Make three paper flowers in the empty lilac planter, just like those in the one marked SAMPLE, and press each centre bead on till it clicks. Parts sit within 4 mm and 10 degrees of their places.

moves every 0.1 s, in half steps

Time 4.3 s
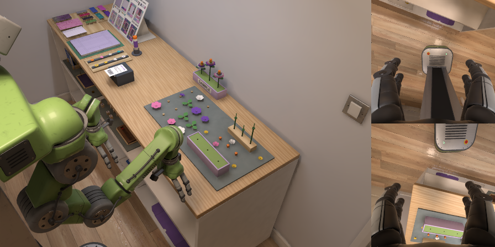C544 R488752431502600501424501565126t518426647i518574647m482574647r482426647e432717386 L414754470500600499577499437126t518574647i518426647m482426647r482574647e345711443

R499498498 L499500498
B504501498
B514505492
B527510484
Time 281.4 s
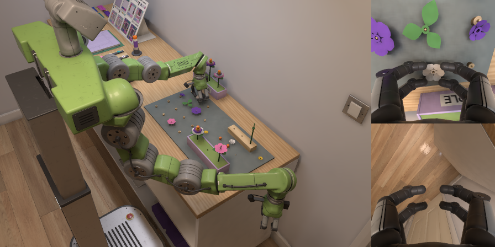C544 R578778410502600499521501598024t519480630i518520630m482520631r482480631e503729423 L521792606505600503460499592022t518519630i518482630m482482630r482518630e457711558

Lt500497500
Lt500500499i500502499m500503499r500497499
Lm500503498r500497498
L496498499
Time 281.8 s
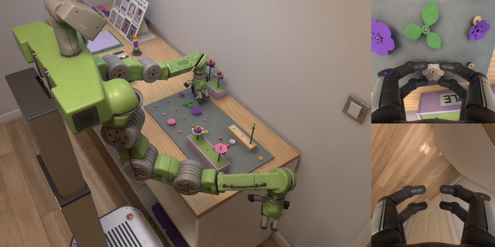C544 R578778410502600499521501598024t519480630i518520630m482520631r482480631e503729423 L521791606505600504460499592020t518518630i518483630m482483631r482517631e457711558

R497498500 L496494499
Li500502499
L496492499
hold
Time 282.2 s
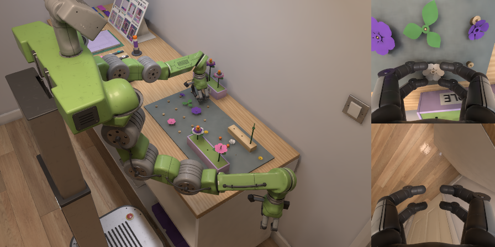C544 R578778410502600499521501598024t519480630i518520630m482520631r482480631e503729423 L521791606505600503460499592020t518519630i518483630m482483631r482518631e457711558

L494496498
hold
hold
hold
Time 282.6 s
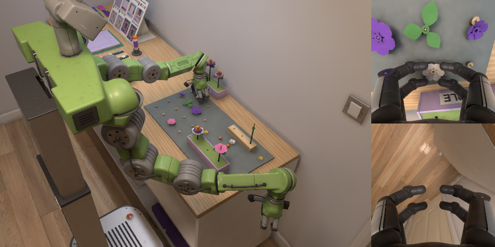C544 R578778410502600499521501598024t519480630i518520630m482520631r482480631e503729423 L521791606504600503460499592020t518519630i518483630m482483630r482518631e457711558

L494494498
L494492498
L494488498
L496482499
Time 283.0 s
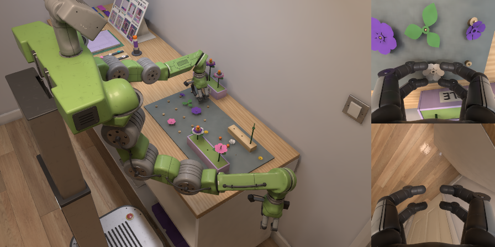C544 R578778410502600499521501598024t519480630i518520630m482520631r482480631e503729423 L521789606505600503460499592020t518519630i518483630m482483630r482518631e457712558

L494472498
L494460498
L495448486500498500500
L496438472
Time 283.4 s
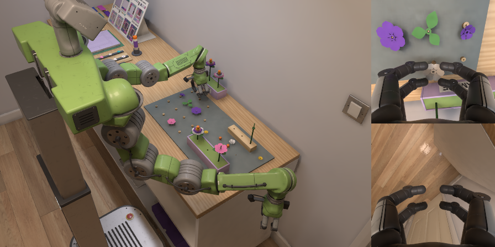C544 R578778410502600498521501598024t519480630i518520630m482520631r482480631e503729423 L521780604505600504459499591020t518519630i518483630m482483630r482518631e455715556

L498440449500498500500
L499444430499496502500
L498450417
L497450416499496502500
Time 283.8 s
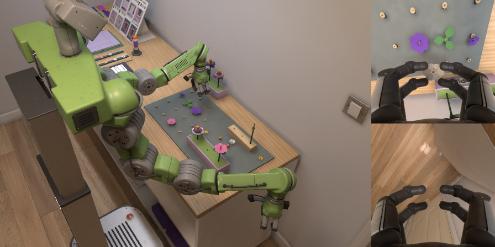C544 R578778410502600499521501598024t519480630i518520630m482520631r482480631e503729423 L521769590505600504457498590019t518519630i518483630m482484630r482518631e453721549

L494450416499496502500
L494450416498496503500
L498454414496496502500
L502460412496496502500
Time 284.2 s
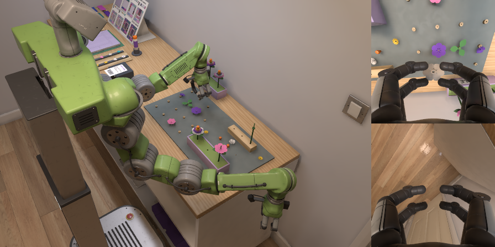C544 R578778410502600499521501598024t519480630i518520630m482520631r482480631e503729423 L520760573505600504454499589019t518519630i518483630m482484630r482518631e452723540

L509470410499494502500
L511476407
L514482406499496502500
L514484406496496502500
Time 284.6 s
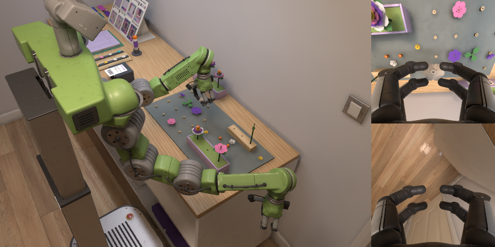C544 R578778410502600499521501598024t519480630i518520630m482520631r482480631e503729423 L523755554504600504451499587019t518519630i518484630m482484630r482518631e452722531

L512486405496496502500
L512484405499496502500
L511486407500496500500
L510484408500496500500
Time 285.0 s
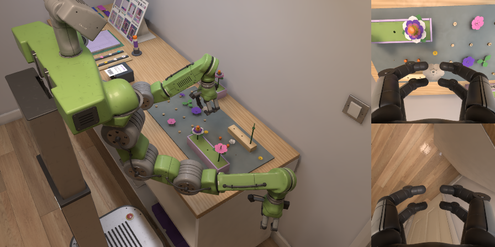C544 R578778410502600498521501598024t519480630i518520630m482520631r482480631e503729423 L526752534503600504449498586019t518519630i518484630m482484630r482518631e454720522

L508484407497496500500
L508484407497496500500
L513488408497496500500
R497498500 L517490409498496499500
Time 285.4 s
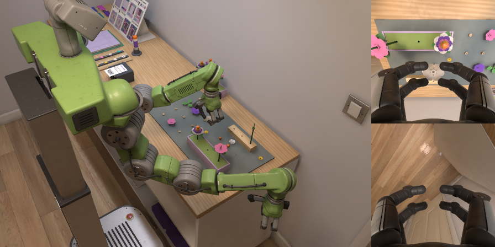C544 R578778410502600498521501598024t519480630i518520630m482520631r482480631e503729423 L529750515503600503446499584019t518519630i518484630m482484630r482518631e455716514

L521492409498496499500
L523494408498496499500
L524496409500496500500
L525498412
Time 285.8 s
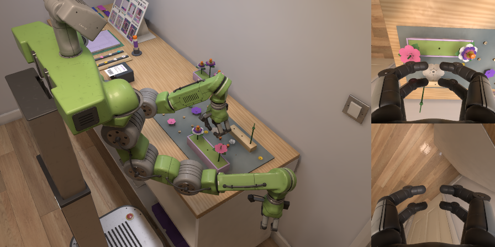C544 R578778410502600498521501598024t519480630i518520630m482520631r482480631e503729423 L535749496502600503444498583019t518519630i518484630m482484630r482518631e461715505

L524498419498498499500
L522500429
L513510455
L503522480
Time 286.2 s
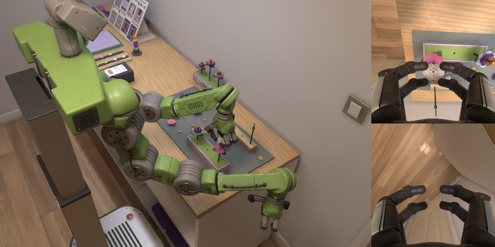C544 R578778410502600499521501598024t519480630i518520630m482520631r482480631e503729423 L539751484502600503443499582019t518519630i518484630m482484630r482518631e466713497

L495522496
L494512501
L496504502
L494504501
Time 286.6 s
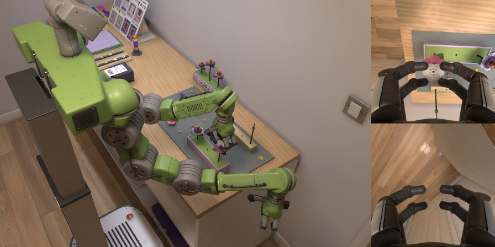C544 R578778410502600498521501598024t519480630i518520630m482520631r482480631e503729423 L539754483502600502443499582019t518519630i518484630m482484630r482518631e466715497

hold
hold
hold
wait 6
L498498503
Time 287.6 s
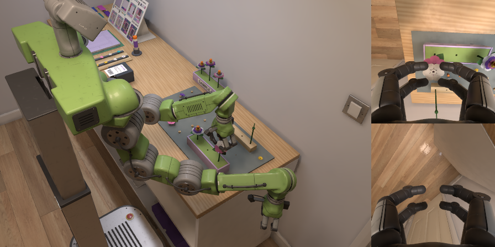C544 R578778410502600499521501598024t519480630i518520630m482520631r482480631e503729423 L539754483503600502443499582019t518519630i518484630m482484630r482518631e465716497

hold
hold
hold
L496498502
L495500504
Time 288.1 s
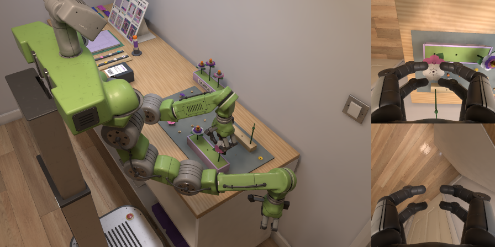C544 R578778410502600499521501598024t519480630i518520630m482520631r482480631e503729423 L539754484503600502443499582019t518519630i518484630m482484630r482518631e466716497

hold
hold
hold
L494498501500498500500
L493498502
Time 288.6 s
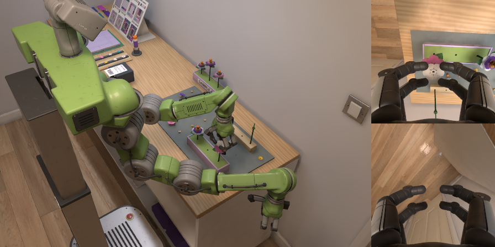C544 R578778410502600499521501598024t519480630i518520630m482520631r482480631e503729423 L539755484502600502442499582019t518519630i518484630m482484630r482518631e465716498

L493500502
hold
L494502501
L496502499
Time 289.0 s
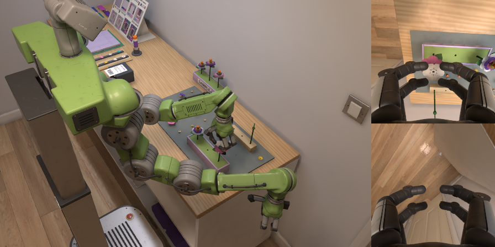C544 R578778410502600499521501598024t519480630i518520630m482520631r482480631e503729423 L539755484502600502442499582019t518519630i518484629m482484630r482518631e465717498

L496502499
hold
L496500502
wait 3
L496498499
L496494499
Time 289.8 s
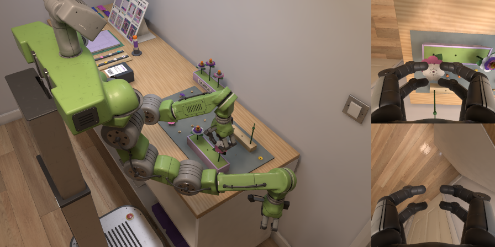C544 R578778410502600499521501598024t519480630i518520630m482520631r482480631e503729423 L539755484502600502442499582019t518519630i518484629m482484630r482518631e465717498

hold
L498494499
L498498499
L498500499
